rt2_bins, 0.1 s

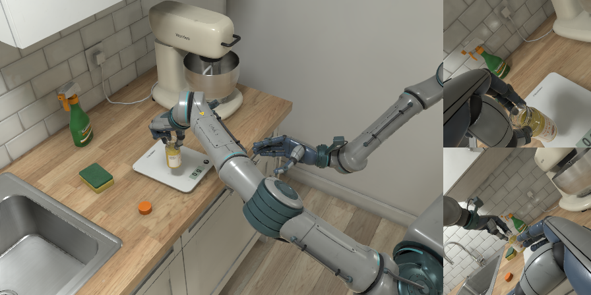R 521 95 177, 22 97 -9, 97 -21 8, 87, tips 15 -4 122, 21 99 121, 4 99 123, -12 99 119, -28 97 101. L 760 239 164, 7 -2 -100, -99 -10 -7, 25, tips 15 -25 122, 24 -66 123, 7 -64 123, -8 -29 64, -17 -31 56. Camera -21 738 945, 56 -50 -66, -66 -75 0

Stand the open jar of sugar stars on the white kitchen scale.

0 128 128 128 128 128 128 16 128 128 128 128 128 128 128 128 128 128 128 128 128 128 128 137 122 121 130 129 131 227 128 129 129 128 128 128 128 128 128 128 128 128 128 128 128
